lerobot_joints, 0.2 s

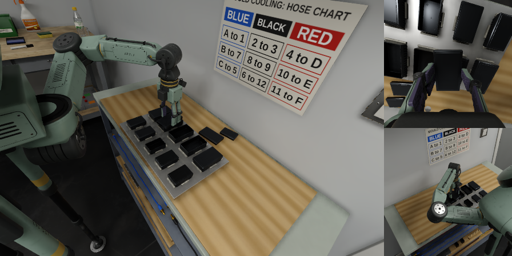R joints -71 108 74 123 -114 -93 112, 597 30 941, 0 0 -100, -21 98 0, 57. Torso joints 612. Base. Camera 280 -469 1392, 51 57 -65, 78 -62 7
{"j1.pos": -70.7, "j2.pos": 108.3, "j3.pos": 73.5, "j4.pos": 123.5, "j5.pos": -114.1, "j6.pos": -93.1, "j7.pos": 111.6, "grip.pos": 47, "t1.pos": 612.5, "forward.pos": 0.0, "left.pos": 0.0, "turn_left.pos": 0.0}

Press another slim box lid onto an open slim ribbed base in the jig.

{"j1.pos": -63.2, "j2.pos": 108.3, "j3.pos": 74.6, "j4.pos": 122.1, "j5.pos": -113.2, "j6.pos": -92.4, "j7.pos": 115.8, "grip.pos": 40, "t1.pos": 613.2, "forward.pos": -0.2, "left.pos": 0.2, "turn_left.pos": 0.0}
